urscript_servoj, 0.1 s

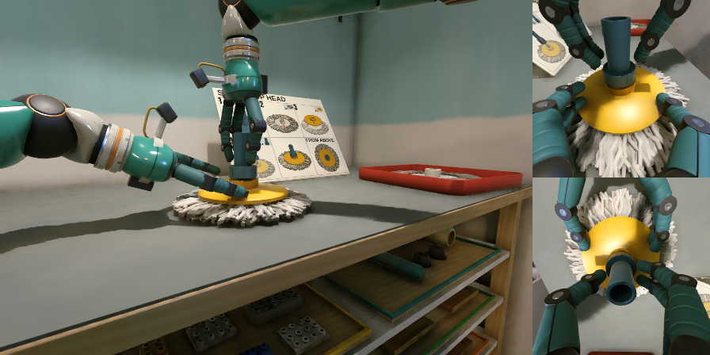R joints -50 144 89 82 -73 89 -139, 557 -264 94, 0 0 -100, 100 -5 0, 42, tips 0 -30 145, 12 29 147, -12 29 147. L joints 92 23 -49 75 -80 43 -140, 555 -224 47, 0 -93 -36, -100 3 -9, 100, tips 0 59 146, 12 -58 147, -12 -58 147. Torso joints 333. Base. Camera 165 -51 114, 82 -55 -14, -56 -83 0
servoj([-0.8663, 2.5187, 1.5484, 1.4226, -1.2726, 1.5494, -2.4249]) # right
rq_move(171) # right
set_thumb([0.000, -0.030, 0.145]) # right
set_index([0.012, 0.029, 0.147]) # right
set_middle([-0.012, 0.029, 0.147]) # right
servoj([1.6037, 0.4042, -0.8524, 1.3021, -1.3933, 0.7545, -2.4499]) # left
rq_move(53) # left
set_thumb([0.000, 0.059, 0.146]) # left
set_index([0.012, -0.058, 0.147]) # left
set_middle([-0.012, -0.058, 0.147]) # left
set_torso([0.333])
set_base([0.000, 0.000, 0.0000])

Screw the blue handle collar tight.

servoj([-0.8885, 2.5205, 1.5678, 1.4198, -1.2839, 1.5503, -2.6876]) # right
rq_move(170) # right
set_middle([-0.012, 0.030, 0.146]) # right
servoj([1.5942, 0.3972, -0.8650, 1.2889, -1.4058, 0.7523, -2.4675]) # left
rq_move(83) # left
set_thumb([0.000, 0.055, 0.146]) # left
set_middle([-0.012, -0.053, 0.147]) # left
set_torso([0.335])
